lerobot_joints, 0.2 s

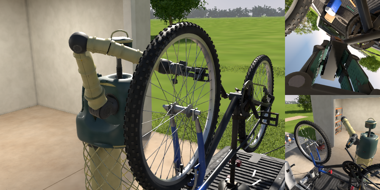R joints 169 30 33 123 44 49 -84, 749 -159 741, 100 -3 -9, 0 95 -31, 26. Torso joints 755. Camera 1442 -1568 1037, -59 77 -25, 80 60 -2
{"j1.pos": 169.5, "j2.pos": 29.8, "j3.pos": 32.8, "j4.pos": 122.7, "j5.pos": 44.0, "j6.pos": 48.7, "j7.pos": -83.8, "grip.pos": 23, "t1.pos": 755.0}

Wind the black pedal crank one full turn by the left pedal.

{"j1.pos": 167.1, "j2.pos": 30.9, "j3.pos": 37.6, "j4.pos": 121.6, "j5.pos": 45.1, "j6.pos": 51.5, "j7.pos": -86.6, "grip.pos": 14, "t1.pos": 754.8}
